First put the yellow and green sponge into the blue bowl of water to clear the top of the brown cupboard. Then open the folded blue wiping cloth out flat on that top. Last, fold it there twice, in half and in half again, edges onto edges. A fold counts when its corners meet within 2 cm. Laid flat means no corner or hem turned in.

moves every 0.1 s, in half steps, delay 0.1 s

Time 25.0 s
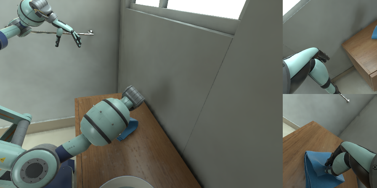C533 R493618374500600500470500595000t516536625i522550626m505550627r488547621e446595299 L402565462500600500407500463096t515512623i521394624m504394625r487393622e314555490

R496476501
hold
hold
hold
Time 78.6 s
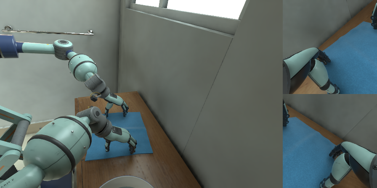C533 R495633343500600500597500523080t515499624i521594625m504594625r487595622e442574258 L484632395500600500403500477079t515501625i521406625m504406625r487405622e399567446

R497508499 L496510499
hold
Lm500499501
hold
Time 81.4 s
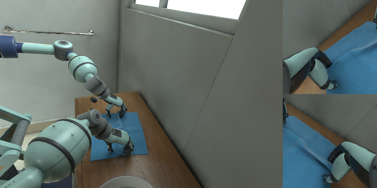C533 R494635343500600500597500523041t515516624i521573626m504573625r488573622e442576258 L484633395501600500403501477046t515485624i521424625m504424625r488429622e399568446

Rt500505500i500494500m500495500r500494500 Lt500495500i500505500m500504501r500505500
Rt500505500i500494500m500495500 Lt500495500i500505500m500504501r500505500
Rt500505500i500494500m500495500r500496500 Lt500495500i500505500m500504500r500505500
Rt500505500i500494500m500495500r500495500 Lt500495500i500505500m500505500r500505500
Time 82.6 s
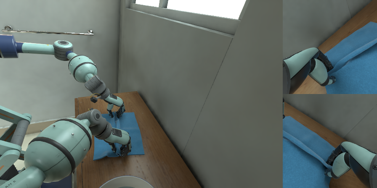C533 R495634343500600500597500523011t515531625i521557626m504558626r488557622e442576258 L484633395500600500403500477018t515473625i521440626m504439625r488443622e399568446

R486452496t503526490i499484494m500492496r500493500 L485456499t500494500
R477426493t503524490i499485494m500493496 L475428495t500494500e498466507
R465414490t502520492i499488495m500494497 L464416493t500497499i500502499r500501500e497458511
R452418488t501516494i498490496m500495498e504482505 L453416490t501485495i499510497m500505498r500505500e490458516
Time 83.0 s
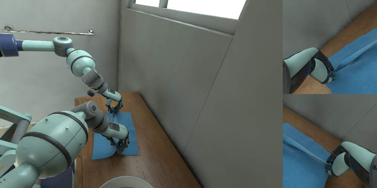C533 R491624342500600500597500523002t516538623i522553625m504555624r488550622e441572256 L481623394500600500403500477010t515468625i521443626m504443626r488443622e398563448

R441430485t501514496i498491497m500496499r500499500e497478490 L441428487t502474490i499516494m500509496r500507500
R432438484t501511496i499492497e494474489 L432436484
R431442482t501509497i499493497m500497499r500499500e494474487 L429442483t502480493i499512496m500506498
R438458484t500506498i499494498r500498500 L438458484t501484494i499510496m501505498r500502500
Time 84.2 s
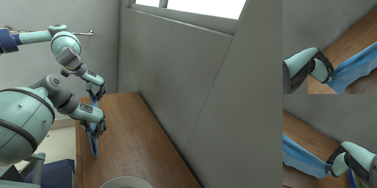C533 R472604337500600500597500523004t515535624i522553626m504554626r488548622e437563248 L461603390500600500403500477006t516466625i521445626m504445625r488452622e392549456

Rt500503500 Li500503499
hold
Rt500502500
Rr500499500
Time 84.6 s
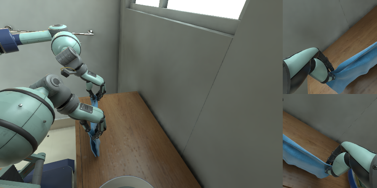C533 R472604337500600500597500523004t515535625i522554626m504554626r488548622e437563248 L461603390500600500403500477006t516467625i521445626m504445625r488452622e392549456

Lt500496499
hold
hold
hold
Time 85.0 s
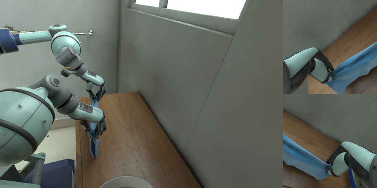C533 R472604337500600500597500523004t515535625i522554626m504554626r488547622e437563248 L461603390500600500403500477006t516467625i521445626m504446625r488452622e392549456

hold
hold
hold
hold
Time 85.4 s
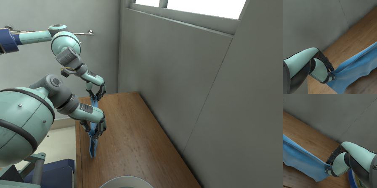C533 R472604337500600500597500523004t515535625i522554626m504554626r488547622e437563248 L461603390500600500403500477006t516467625i521445626m504446625r488452622e392549456

hold
hold
hold
hold
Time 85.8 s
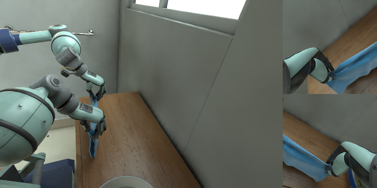C533 R472604337500600500597500523004t515535625i522554626m504554626r488547622e437563248 L461603390500600500403500477006t516467625i521445626m504446625r488452622e392549456

hold
hold
hold
hold
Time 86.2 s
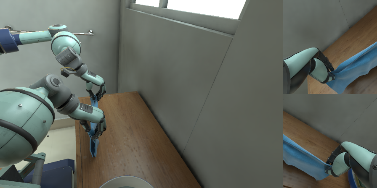C533 R472604337500600500597500523004t515535625i522554626m504554626r488547622e437563248 L461603390500600500403500477006t516467625i521445626m504446625r488452622e392549456

hold
hold
hold
hold
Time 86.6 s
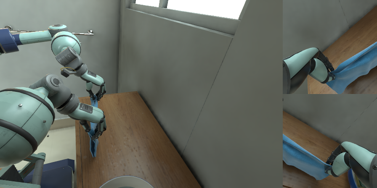C533 R472604337500600500597500523004t515535625i522554626m504554626r488547622e437563248 L461603390500600500403500477006t516467625i521445626m504446625r488452622e392549456

hold
hold
hold
hold
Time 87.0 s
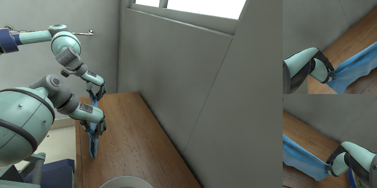C533 R472604337500600500597500523004t515535625i522554626m504554626r488547622e437563248 L461603390500600500403500477006t516467625i521445626m504446625r488452622e392549456

hold
hold
hold
hold
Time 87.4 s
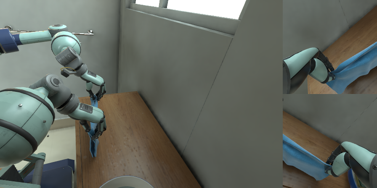C533 R472604337500600500597500523004t515535625i522554626m504554626r488547622e437563248 L461603390500600500403500477006t516467625i521445626m504446625r488452622e392549456

hold
hold
hold
hold
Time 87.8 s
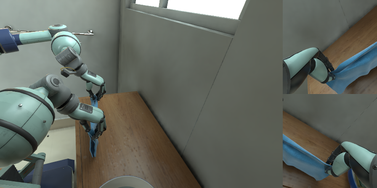C533 R472604337500600500597500523004t515535625i522554626m504554626r488547622e437563248 L461603390500600500403500477006t516467625i521445626m504446625r488452622e392549456

hold
hold
R518508503 L516508503
R538520509 L536520507
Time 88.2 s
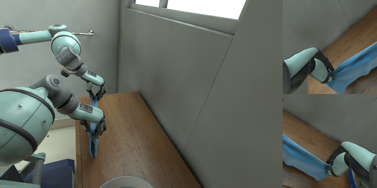C533 R472604337500600500597500523004t515535625i522554626m504554626r488547622e437563248 L461603390500600500403500477006t516467625i521445626m504446625r488452622e392549456

R550530511 L550530511
R554532512 L555534514
R552536513 L552538513
R550540511 L550540511
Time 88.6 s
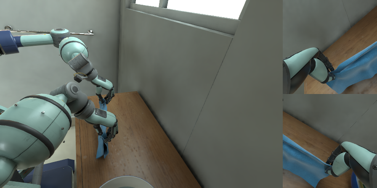C533 R483611340499600500597501523004t515535625i522554626m504554626r488547622e439566251 L473609392499600500403499477006t516467625i521445626m504446625r488452622e395554453

R547542510e520516538 L548542512
R549542509 L548544512e521534468
R550542511e514510525 L545544511e521532466
R545540511e517526541 L545538511e522532464
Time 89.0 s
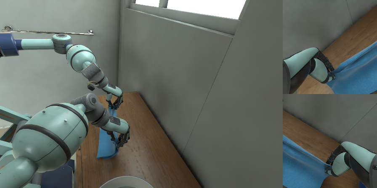C533 R494620343499600500597501523004t515535625i522554626m504554626r488547622e442569256 L484619395499600500403499477006t516467625i521445626m504446625r488452622e398560448

R541538510e518528543 L539538511
R536532507e514526537 L535532510
R532526507e514520536 L530526507
R525520505e513516534 L525520505
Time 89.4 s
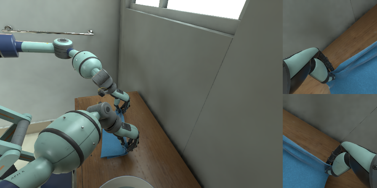C533 R503628345499600500597501523004t515535625i522554626m504554626r488547622e444572261 L493627397500600500403500477006t516467625i521445626m504446625r488452622e401564443

R513512502 L513512502
hold
hold
hold
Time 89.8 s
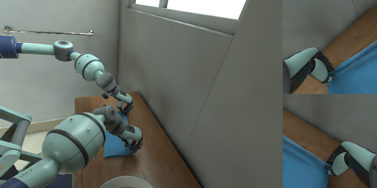C533 R506630345500600500597500523004t515535625i522554626m504554626r488547622e445574263 L496629398500600500403500477006t516467625i521445626m504446625r488452622e402567440

hold
hold
hold
R497476499 L496476499
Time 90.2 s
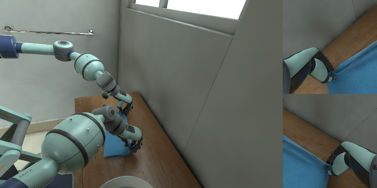C533 R506630345500600500597500523004t515535625i522554626m504554626r488547622e445574263 L496629398500600500403500477006t516467625i521445626m504446625r488452622e402567440

R497452499 L496452499
R503430501 L502430499
R507424502 L507424502
R516426505 L516426505
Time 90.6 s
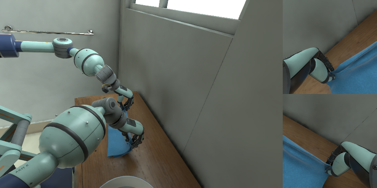C533 R507620346500600500597500523004t515535625i522554626m504554626r488547622e445571263 L496619398500600500403500477006t516467625i521445626m504446625r488452622e402563441

R525436507e519474538 L525438507e519476460
R534446508 L534446508e519482450
R538450507 L535450510
R532458507 L530456507
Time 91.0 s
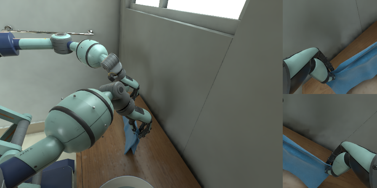C533 R513607347500600500597500523004t515535625i522554626m504554626r488547622e447565267 L503606400500600500403500477006t516467625i521445626m504446625r488452622e403556436

R523466505 L521468506
R511480503 L509480503
L498492501500500500500
R497498499
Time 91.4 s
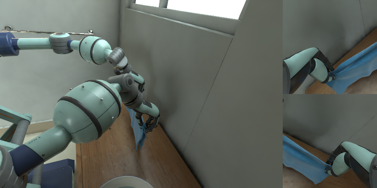C533 R518602348500600500597500523004t515535625i522554626m504554626r488547622e449562271 L508601401500600500403500477006t516467625i521445626m504446625r488452622e405554430

L493498498
hold
hold
hold
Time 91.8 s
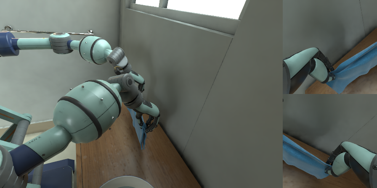C533 R518602348500600500597500523004t515535625i522554626m504554626r488547622e449562271 L508601401500600500403500477006t516467625i521445626m504446625r488452622e406554430

hold
hold
hold
hold
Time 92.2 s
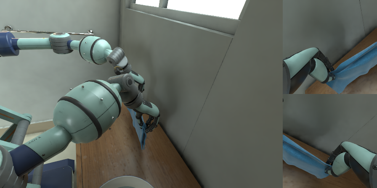C533 R518602348500600500597500523004t515535625i522554626m504554626r488547622e449562271 L508601401500600500403500477006t516467625i521445626m504446625r488452622e406554430

hold
hold
hold
hold
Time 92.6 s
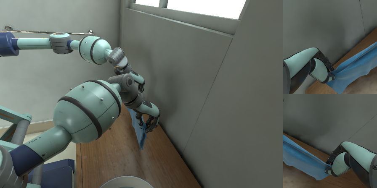C533 R518602348500600500597500523004t515535625i522554626m504554626r488547622e449562271 L508601401500600500403500477006t516467625i521445626m504446625r488452622e406554430

hold
hold
hold
hold
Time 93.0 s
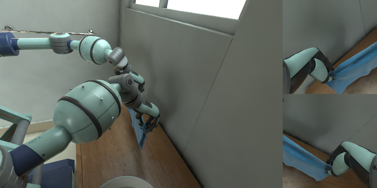C533 R518602348500600500597500523004t515535625i522554626m504554626r488547622e449562271 L508601401500600500403500477006t516467625i521445626m504446625r488452622e406554430

hold
hold
hold
hold
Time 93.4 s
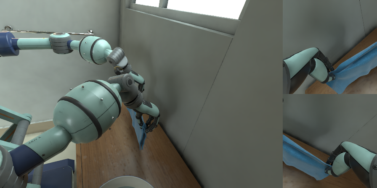C533 R518602348500600500597500523004t515535625i522554626m504554626r488547622e449562271 L508601401500600500403500477006t516467625i521445626m504446625r488452622e406554430

hold
hold
hold
hold
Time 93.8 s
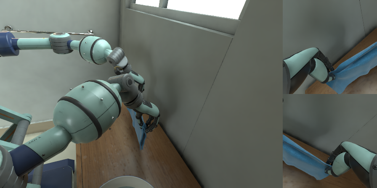C533 R518602348500600500597500523004t515535625i522554626m504554626r488547622e449562271 L508601401500600500403500477006t516467625i521445626m504446625r488452622e406554430

hold
hold
hold
hold
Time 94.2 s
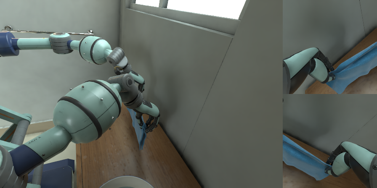C533 R518602348500600500597500523004t515535625i522554626m504554626r488547622e449562271 L508601401500600500403500477006t516467625i521445626m504446625r488452622e406554430

hold
hold
hold
hold
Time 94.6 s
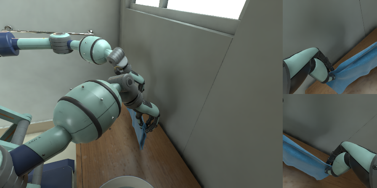C533 R518602348500600500597500523004t515535625i522554626m504554626r488547622e449562271 L508601401500600500403500477006t516467625i521445626m504446625r488452622e406554430

hold
hold
hold
hold
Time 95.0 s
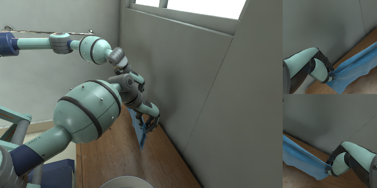C533 R518602348500600500597500523004t515535625i522554626m504554626r488547622e449562271 L508601401500600500403500477006t516467625i521445626m504446625r488452622e406554430

R477508495 L477508495
R459520490 L457518491
R447526486 L444526489
R441528487 L441526485
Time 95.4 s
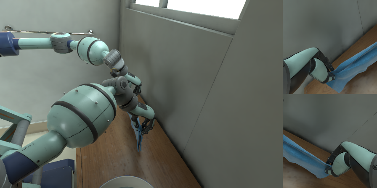C533 R513605347500600500597500523004t515535625i522554626m504554626r488547622e448563268 L503603400500600500403500477006t516467625i521445626m504446625r488452622e404554434

R439530486 L438530484
R441530485 L439532486e489512525
R443532485e493512485 L441534485500500500500e492516521
R443536487 L443532487e490520520
